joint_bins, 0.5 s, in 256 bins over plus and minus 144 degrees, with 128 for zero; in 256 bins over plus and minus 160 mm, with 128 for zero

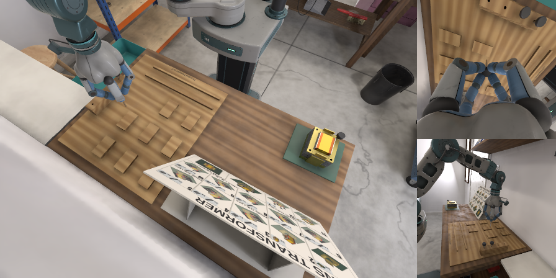R joints 56 -65 28 86 1 66 -145, 580 -74 154, 1 -1 -100, -89 45 -1, 15, tips 0 -17 156, 16 0 157, 0 17 157, -18 0 157. Torso joints 592. Base. Camera 758 335 617, -37 -21 -91, -51 86 1

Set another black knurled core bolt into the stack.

121 120 124 133 128 128 127 1 128 128 128 128 128 128 128 128 128 128 128 128 128 128 128 128
